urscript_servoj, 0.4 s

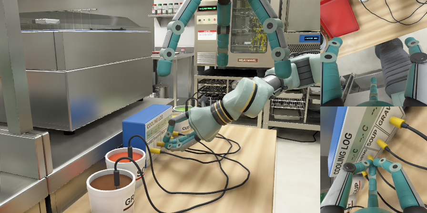R joints 70 47 -86 108 43 -84 -72, 650 -267 49, 81 -13 -57, -57 9 -82, 4, tips 0 -10 146, 9 2 146, -10 2 147. L joints 119 14 -97 75 -104 119 -69, 519 44 288, 0 0 -100, 0 -100 0, 142, tips 0 82 147, 71 -41 147, -71 -41 147. Torso joints 306. Camera 514 453 328, 21 -95 -24, -98 -22 -1
servoj([1.2303, 0.8174, -1.4972, 1.8828, 0.7586, -1.4697, -1.2634]) # right
rq_move(248) # right
set_thumb([0.000, -0.010, 0.146]) # right
set_index([0.009, 0.002, 0.146]) # right
set_middle([-0.010, 0.002, 0.147]) # right
servoj([2.0709, 0.2373, -1.6972, 1.3159, -1.8103, 2.0845, -1.2032]) # left
rq_move(0) # left
set_thumb([0.000, 0.082, 0.147]) # left
set_index([0.071, -0.041, 0.147]) # left
set_middle([-0.071, -0.041, 0.147]) # left
set_torso([0.306])

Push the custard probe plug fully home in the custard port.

servoj([1.2266, 0.8190, -1.4973, 1.8887, 0.7545, -1.4737, -1.2582]) # right
rq_move(255) # right
set_thumb([0.000, -0.010, 0.147]) # right
set_index([0.004, 0.004, 0.145]) # right
set_middle([-0.006, 0.005, 0.145]) # right
servoj([2.0715, 0.2383, -1.6963, 1.3184, -1.8102, 2.0845, -1.2012]) # left
